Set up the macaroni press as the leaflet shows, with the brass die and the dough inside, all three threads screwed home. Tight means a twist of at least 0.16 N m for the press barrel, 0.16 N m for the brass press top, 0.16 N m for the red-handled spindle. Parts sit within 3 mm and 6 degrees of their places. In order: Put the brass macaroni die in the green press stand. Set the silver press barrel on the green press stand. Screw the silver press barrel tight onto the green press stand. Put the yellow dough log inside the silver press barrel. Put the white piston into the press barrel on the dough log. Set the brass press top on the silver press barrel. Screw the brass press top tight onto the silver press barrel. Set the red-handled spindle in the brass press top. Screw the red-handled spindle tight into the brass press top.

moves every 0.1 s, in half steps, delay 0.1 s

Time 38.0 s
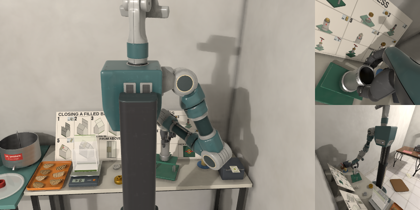C523 R514686565499600501538500593041t516517624i524574626m507573625r490543556l478542551e562653482

Ri499493499m499494499
R498498499500498500500t500506499i499497499m500497499
R497498500500492500500t500499500i500501500m501500500e519492506
R497500500500476500500m500501500
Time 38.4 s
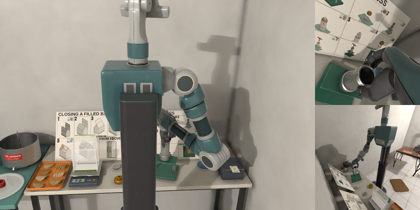C523 R514686565500600500539500592042t516517624i524575626m506573625r490543556l478542551e561653482

R497500500500456500500t500499500i500501500m500502500
R497500500500426500500t500499500i500502500m500503500
R497500500499400502500t499497500i500504500m500503500
R497498500499386502500t499495500i500506500m500507500r500498503l500500502
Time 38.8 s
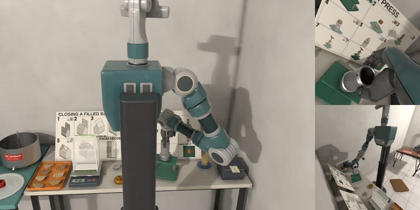C523 R513686566500600500516500599046t516514624i524576626m506575626r490543556l478542551e574646485

R496498499499386502500t499497500r500498506l501498505
R496496499499398502500t499500500r500498506l501497506
R497496500499410502500t500501500r500500502l500499503
R498498499497416503500r500500502l500500502
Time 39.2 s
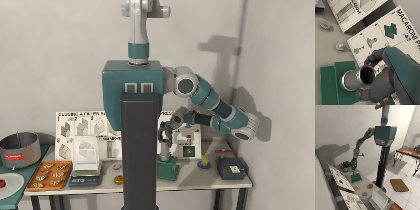C523 R513687565501600500433501574056t515511624i524582626m507582626r490540561l479540556e594625499

R498498499497418503500r500500502l500500502
R498498499499418502500
R497498497499414502500r500500502
R494498495497402503500r500500502l501500501
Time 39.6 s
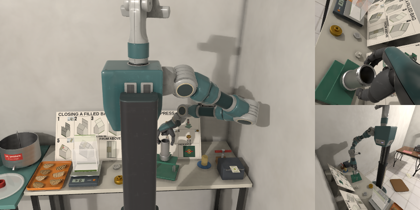C523 R513687565501600500405501530056t515511624i524582625m507582626r490540564l478540558e596616511

R493498496497392503500
R493498496497386500500l500499501
R494498495497384500500
R497498495497384500500e438506581
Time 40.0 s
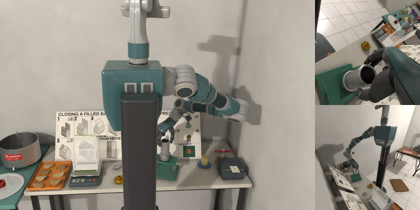C523 R513687565500600501414501449056t515511624i524582625m507582626r490540566l479539559e587620524

R497498495498392499500
R497496497498414499500l501500500e455494559
R498498496498442499500
R500498497498472499500
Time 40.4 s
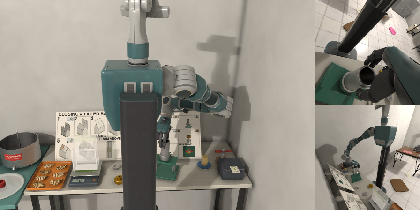C523 R512687564499600501473500404056t515511624i524582625m507582626r490540566l478539560e576621538

hold
hold
hold
R498500499501502498500t500505500i500495500m500495500
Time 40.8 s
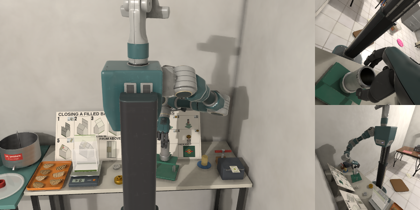C523 R513686564500600500485500401056t515511624i524582625m507582626r490540566l479539560e574621540

R498500499501508498500t500510500i500490500m500490500
R497500497501524498500t500512500i500488500m500488500
R497500497500544500500t500499500i500487500m500487500
R498500499502574501500t501503499i499499499m500499499
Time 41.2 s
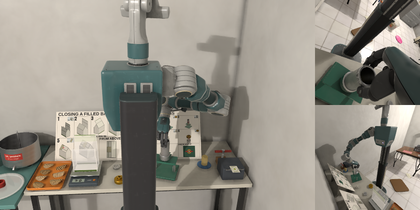C523 R513687564501600500477501403043t515516625i524574626m507574626r490540566l479539560e575621539

R500500500503600500500t502511498i498499499m500499498r500500498l500500498
R500500503503614500500t502518497i498498498m499498497r500500497
R500500503503616500500i499494499m500494498r500500497l501500497e564474426
R500498500503614500500t502515498i499491499m500492498r500500497
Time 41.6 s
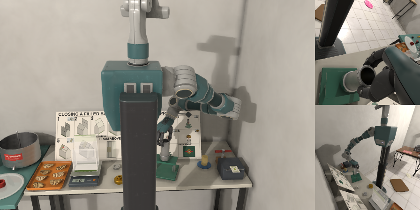C523 R512687565501600500422501438042t514517624i524574625m506574625r490540564l479539558e586620528

R499498502503610500500m500491498r500500497l501501497
R499498502504604501500r500500497e536488431
R499498502504596501500r500500497l500500498e518518421
R500498500503592500500m500493498r500501497l500500498e501540416
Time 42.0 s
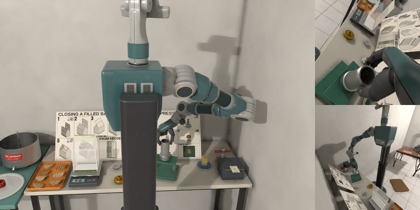C523 R512687565501600500401501513042t515517624i524574626m506574625r490540560l479540555e596615514

R500500500503590500500
R500500500503590500500e474558425
R498500499503598500500r500501498l500501499
R498500499503608497500
